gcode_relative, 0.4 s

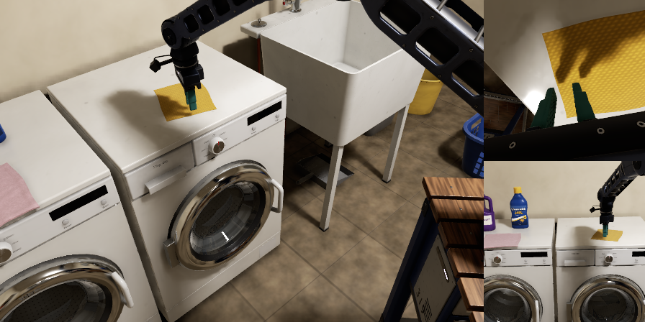R 934 -518 886, 0 0 -100, 45 -89 0, 26. Camera 661 478 1532, 10 -75 -65, -99 -10 -4

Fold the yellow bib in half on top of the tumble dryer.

G91 G1 X0.0 Y0.7 Z-13.3 A-0.1 B0.1 C0.1 S25.8
